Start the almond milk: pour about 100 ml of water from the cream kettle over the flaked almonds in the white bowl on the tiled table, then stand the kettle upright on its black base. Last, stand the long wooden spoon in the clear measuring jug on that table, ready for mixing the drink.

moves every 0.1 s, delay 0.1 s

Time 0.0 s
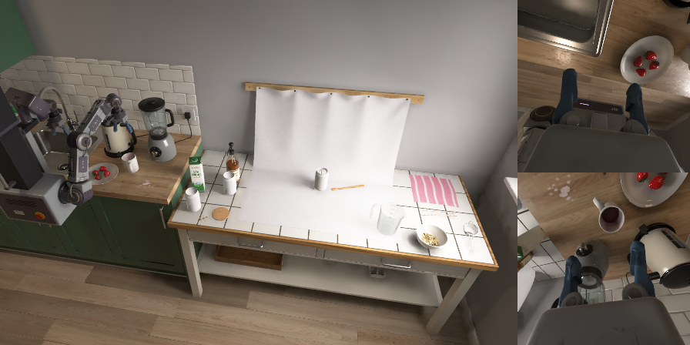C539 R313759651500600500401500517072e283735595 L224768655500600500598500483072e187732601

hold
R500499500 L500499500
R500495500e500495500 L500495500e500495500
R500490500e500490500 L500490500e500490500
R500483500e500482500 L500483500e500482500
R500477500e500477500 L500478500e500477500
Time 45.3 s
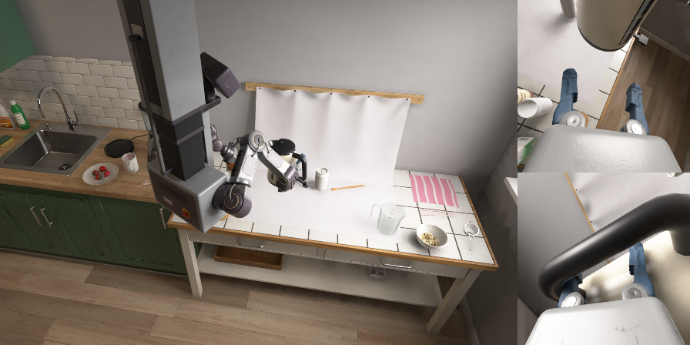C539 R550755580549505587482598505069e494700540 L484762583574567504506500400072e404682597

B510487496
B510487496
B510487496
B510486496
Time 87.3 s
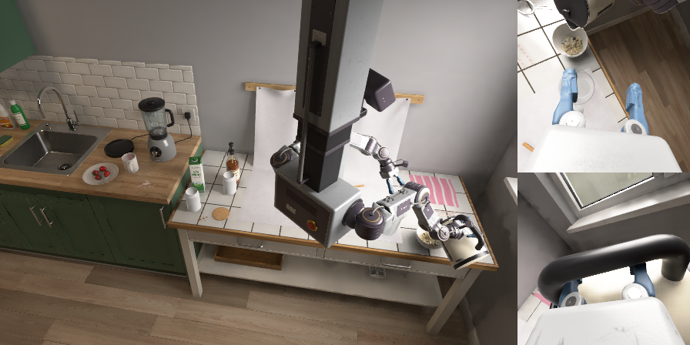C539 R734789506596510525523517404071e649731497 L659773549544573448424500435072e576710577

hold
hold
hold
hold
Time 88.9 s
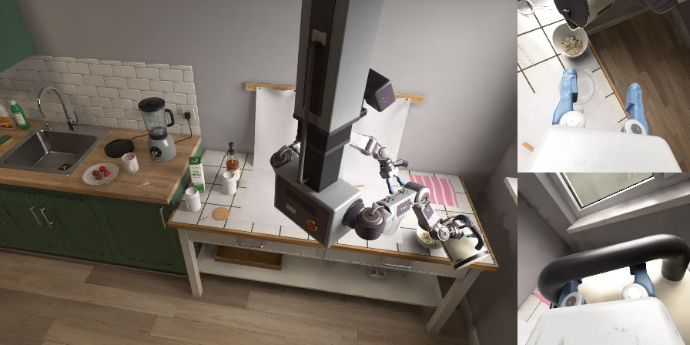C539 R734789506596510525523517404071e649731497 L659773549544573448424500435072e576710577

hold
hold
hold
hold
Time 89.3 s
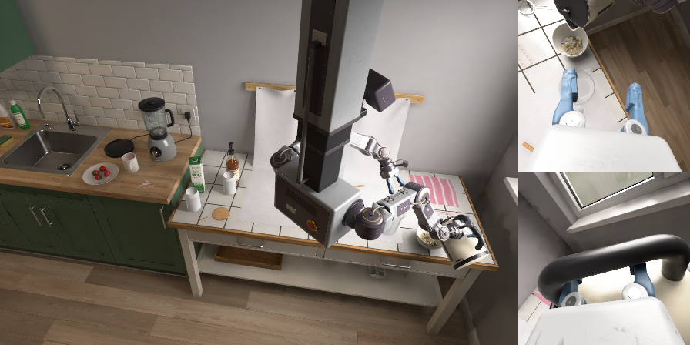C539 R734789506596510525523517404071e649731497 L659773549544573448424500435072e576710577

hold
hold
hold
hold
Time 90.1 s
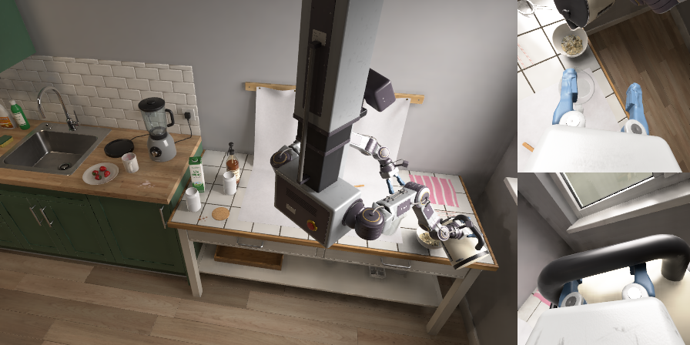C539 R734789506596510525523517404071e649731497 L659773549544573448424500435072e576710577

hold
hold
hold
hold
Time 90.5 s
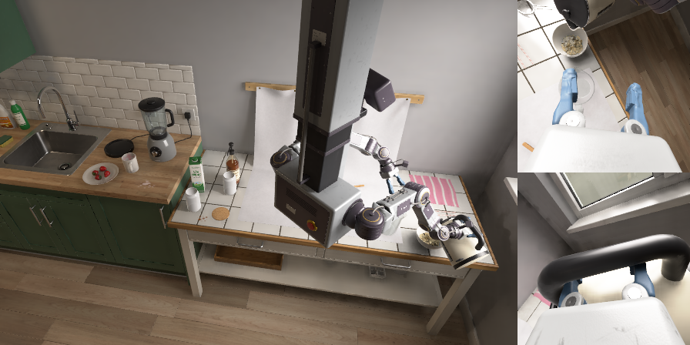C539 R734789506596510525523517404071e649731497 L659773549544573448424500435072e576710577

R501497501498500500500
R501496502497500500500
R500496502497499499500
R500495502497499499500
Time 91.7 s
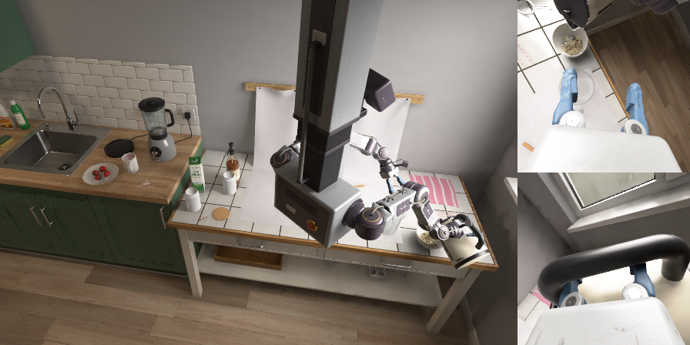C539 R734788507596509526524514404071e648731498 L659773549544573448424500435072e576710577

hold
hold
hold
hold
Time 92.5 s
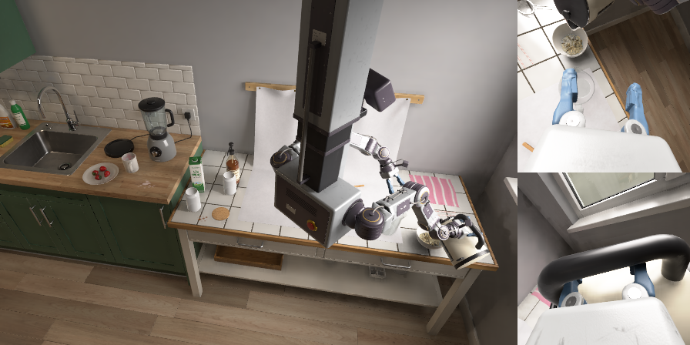C539 R734789507596509526524514404071e648731498 L659773549544573448424500435072e576710577

hold
hold
hold
hold
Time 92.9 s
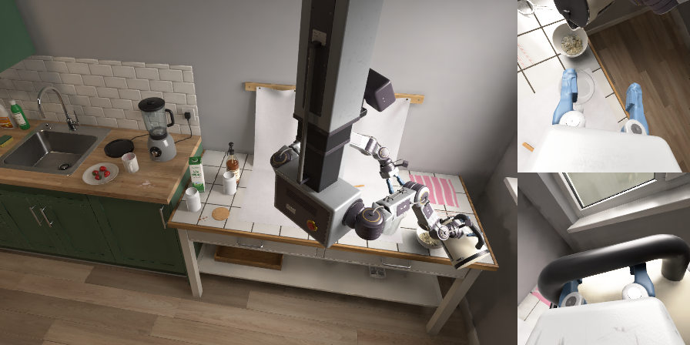C539 R734789507596509526524514404071e648731498 L659773549544573448424500435072e576710577

hold
hold
hold
hold
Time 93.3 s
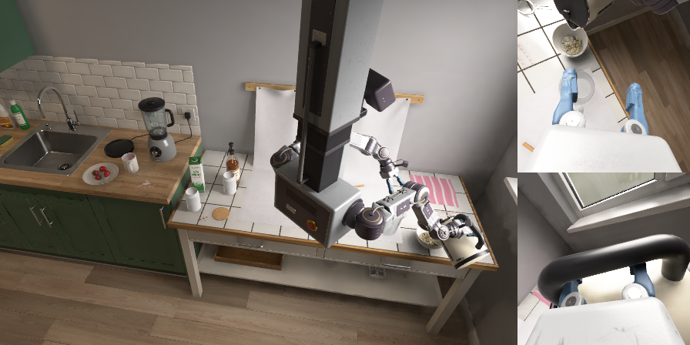C539 R734789507596509526524514404071e648731498 L659773549544573448424500435072e576710577

hold
hold
hold
hold
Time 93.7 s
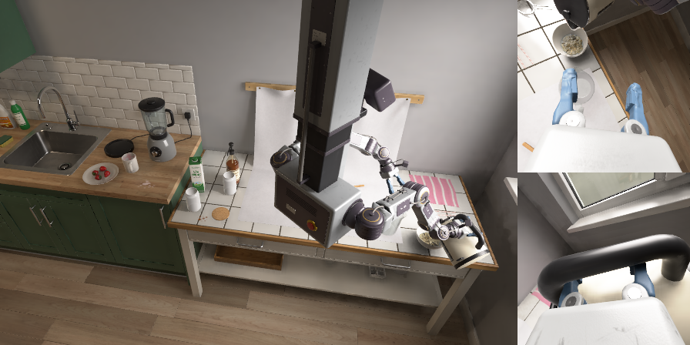C539 R734789507596509526524514404071e648731498 L659773549544573448424500435072e576710577

hold
hold
hold
hold
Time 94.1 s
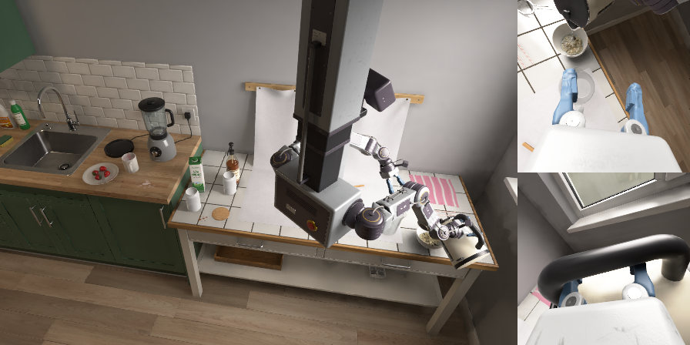C539 R734789507596509526524514404071e648731498 L659773549544573448424500435072e576710577

hold
hold
hold
hold
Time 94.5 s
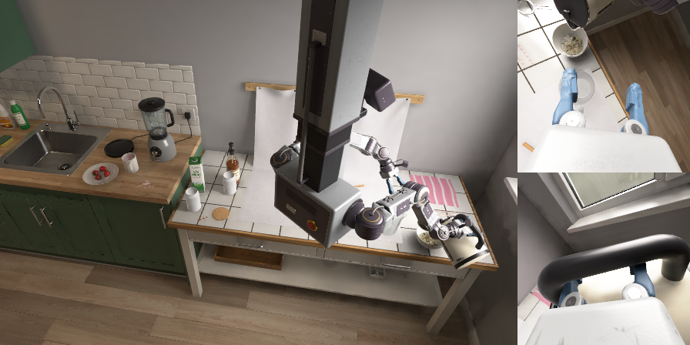C539 R734789507596509526524514404071e648731498 L659773549544573448424500435072e576710577

hold
hold
hold
hold
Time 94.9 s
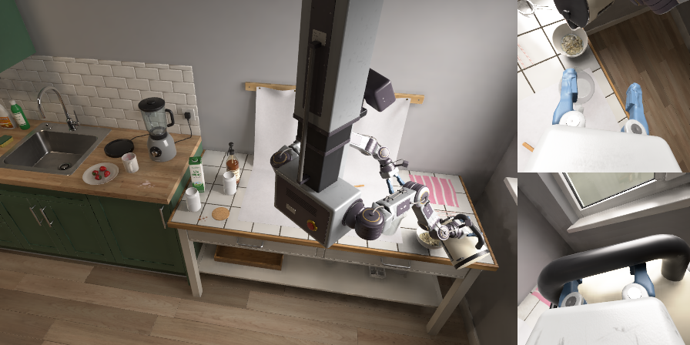C539 R734789507596509526524514404071e648731498 L659773549544573448424500435072e576710577

hold
hold
hold
hold
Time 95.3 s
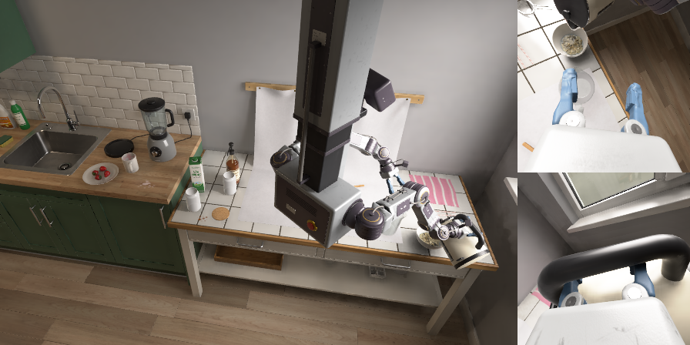C539 R734788507596509526524514404071e648731498 L659773549544573448424500435072e576710577

hold
hold
hold
hold
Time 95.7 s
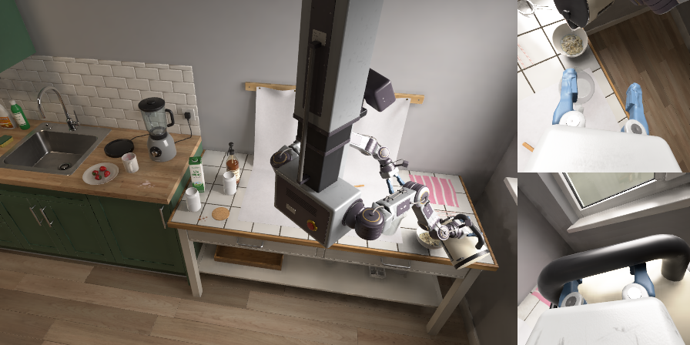C539 R734789507596509526524514404071e648731498 L659773549544573448424500435072e576710577

hold
hold
hold
hold
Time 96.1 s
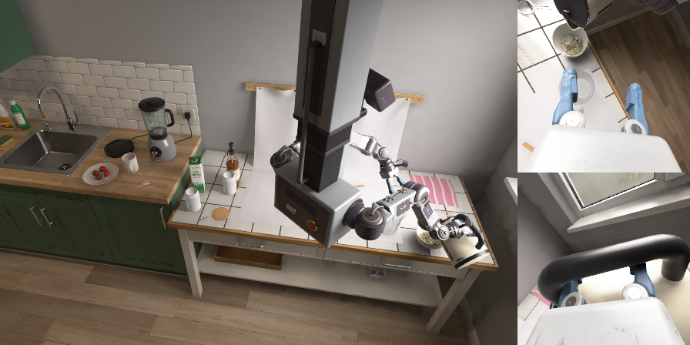C539 R734789507596509526524514404071e648731498 L659773549544573448424500435072e576710577

hold
hold
hold
hold
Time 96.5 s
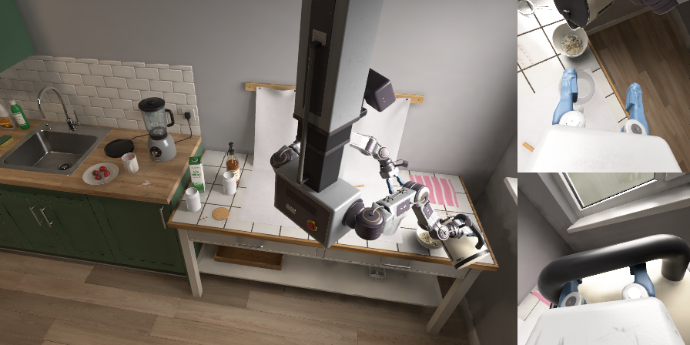C539 R734788507596509526524514404071e648731498 L659773549544573448424500435072e576710577

hold
hold
hold
hold
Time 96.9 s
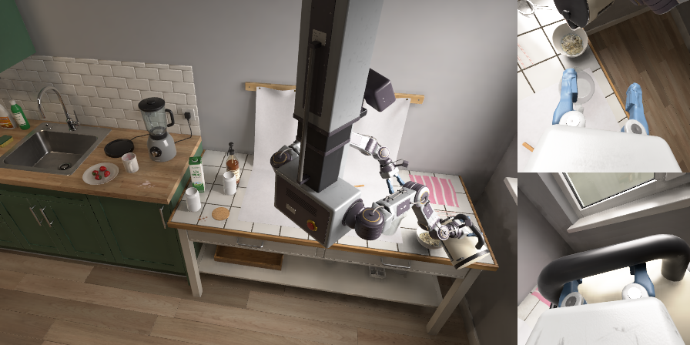C539 R734788507596509526524514404071e648731498 L659773549544573448424500435072e576710577

hold
hold
hold
hold
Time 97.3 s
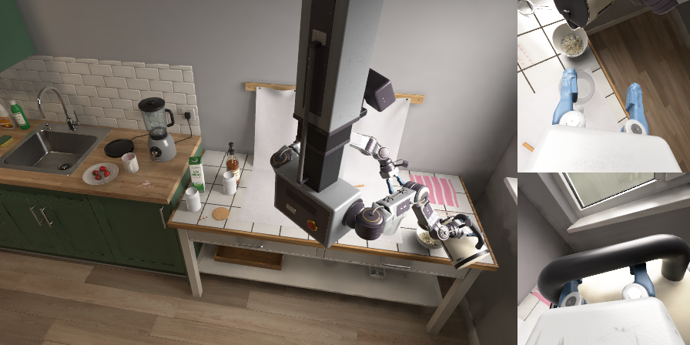C539 R734788507596509526524514404071e648731498 L659773549544573448424500435072e576710577

hold
hold
hold
hold
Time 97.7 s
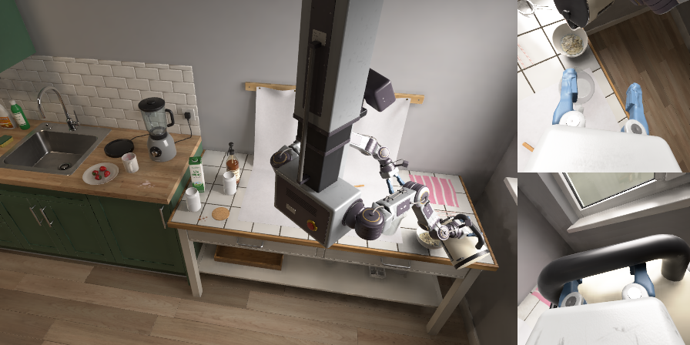C539 R734788507596509526524514404071e648731498 L659773549544573448424500435072e576710577

hold
hold
hold
hold
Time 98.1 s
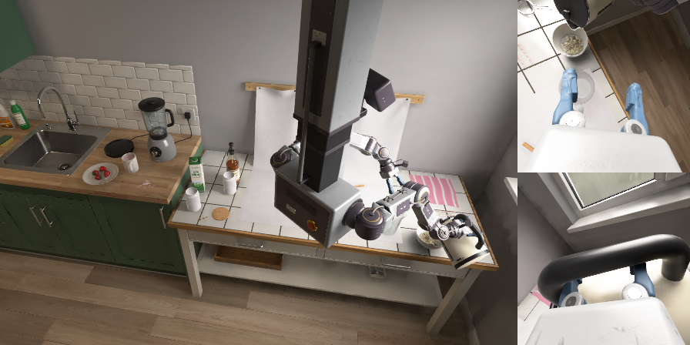C539 R734788507596509526524514404071e648731498 L659773549544573448424500435072e576710577

hold
hold
hold
hold
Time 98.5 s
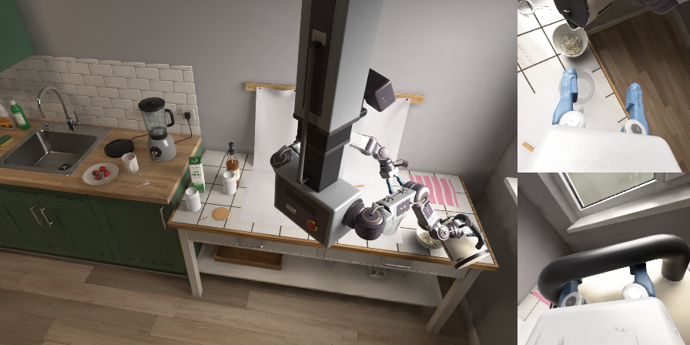C539 R734789507596509526524514404071e648731498 L659773549544573448424500435072e576710577

hold
hold
hold
hold
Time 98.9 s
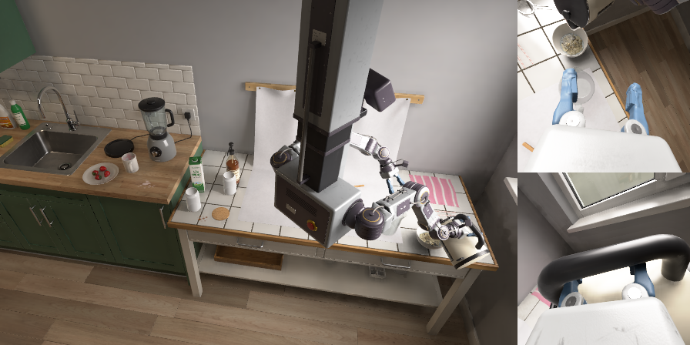C539 R734788507596509526524514404071e648731498 L659773549544573448424500435072e576710577

hold
hold
hold
hold
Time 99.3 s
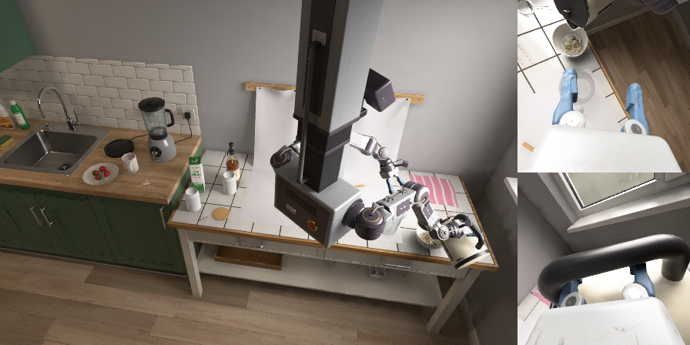C539 R734788507596509526524514404071e648731498 L659773549544573448424500435072e576710577

hold
hold
hold
hold
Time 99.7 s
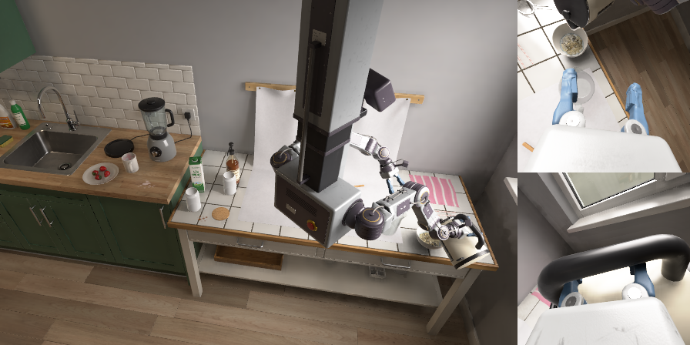C539 R734788507596509526524514404071e648731498 L659773549544573448424500435072e576710577

hold
hold
hold
R502499498501500501500
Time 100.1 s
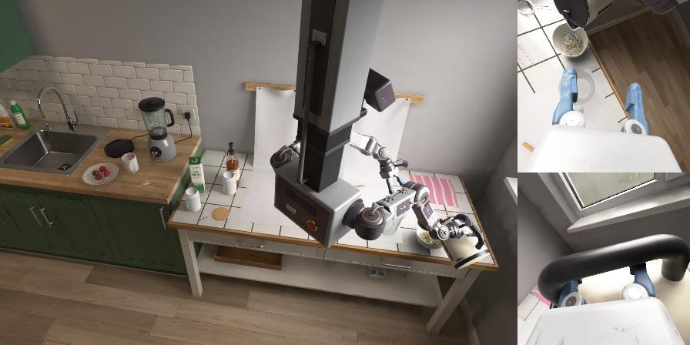C539 R734788507596509526524514404071e648731498 L659773549544573448424500435072e576710577

R503500495503500502500
R504502492505501503500
R504502491506500504500e504496493
R504502491506500504500e506495492
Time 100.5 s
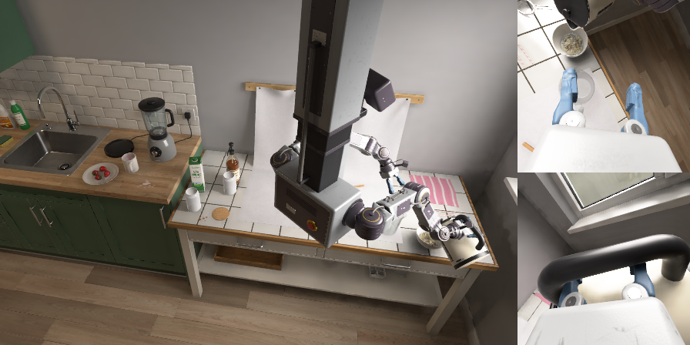C539 R735789505596510526524519405071e649731496 L659773549544573448424500435072e576710577

R505502490506500504500e504497493
R505502491506500503500e505499494
R504502491506500503500
R503500494
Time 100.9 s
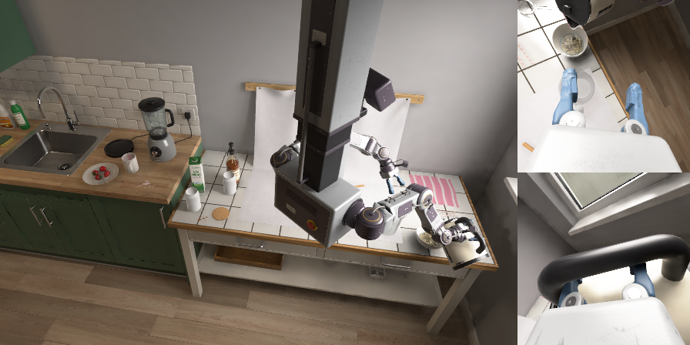C539 R736791502596511527523527406071e651731494 L659773549544573448424500435072e576710577

hold
hold
hold
hold
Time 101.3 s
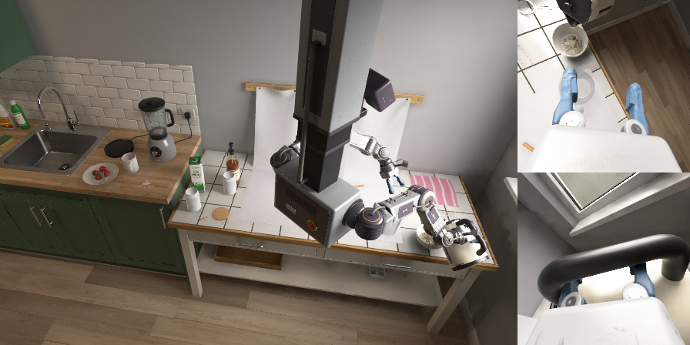C539 R736791501596511527523531408071e651731493 L659773549544573448424500435072e576710577

hold
hold
hold
hold
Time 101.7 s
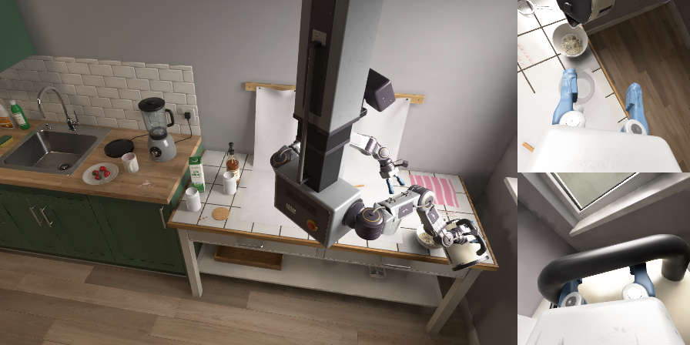C539 R736791501596511527523531408071e651731493 L659773549544573448424500435072e576710577

hold
hold
hold
hold
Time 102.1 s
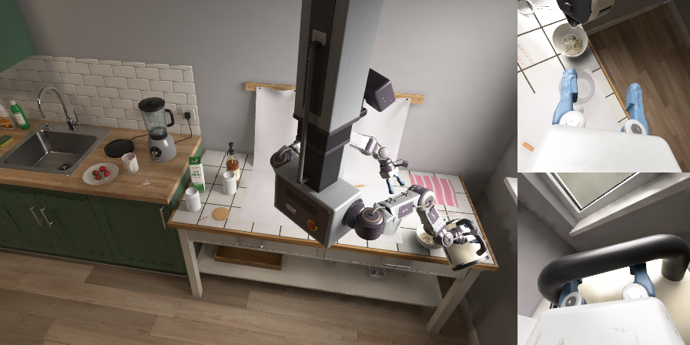C539 R736791501596511527523531408071e651731493 L659773549544573448424500435072e576710577

hold
hold
hold
hold
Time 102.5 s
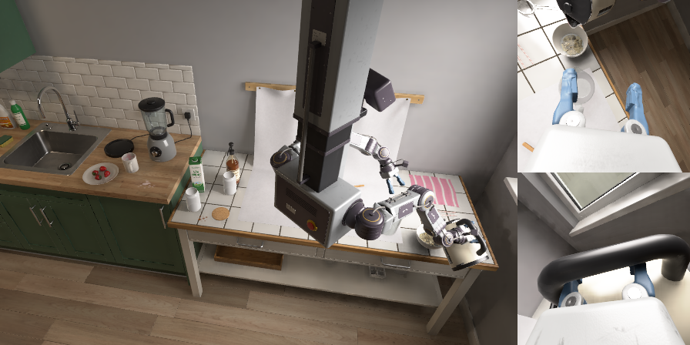C539 R736791501596511527523531408071e651731493 L659773549544573448424500435072e576710577

hold
hold
hold
hold
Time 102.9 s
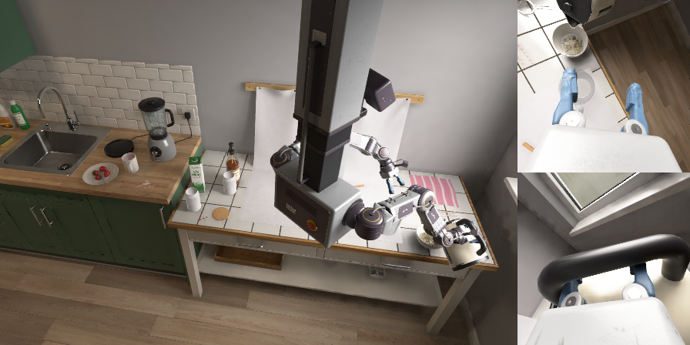C539 R736791501596511527523531408071e651731493 L659773549544573448424500435072e576710577

hold
hold
hold
hold
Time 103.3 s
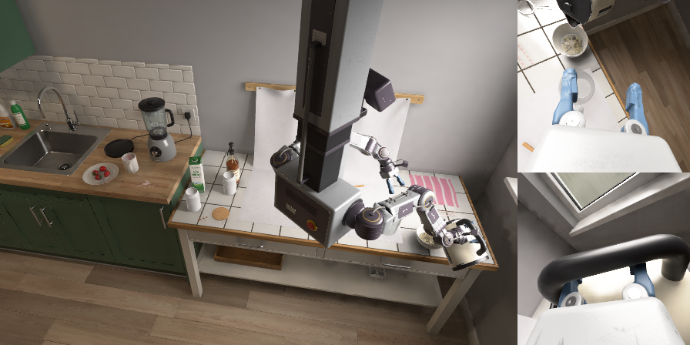C539 R736791501596511527523531408071e651731493 L659773549544573448424500435072e576710577

hold
hold
R502496498502500502500 L494498501499497500500
R502495496505500504500 L487495502499493499500
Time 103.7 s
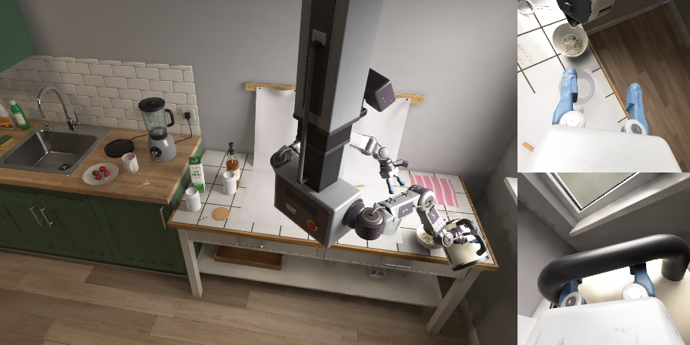C539 R736791501596511527523531408071e651731493 L659773549544573448424500435072e576710577

R503494493508501505500 L476492504499487499500
R503494493509501506500 L469490505499482498500
R503493493510501506500 L462489505499479498500
R503493495510500506500 L459488505499478498500
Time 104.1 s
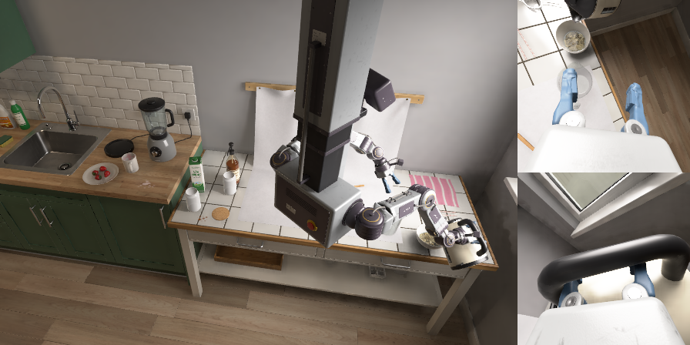C539 R737790499595513528520540411071e652728492 L651771551552572454434501425072e567700582

R502495497511500507500 L457487506499477498500e460471513
R501496499511499507500 L457487506498477498500e461474511
R500497501512500507500 L457487506498477497500
R500498502512500507500 L458487506499477497500
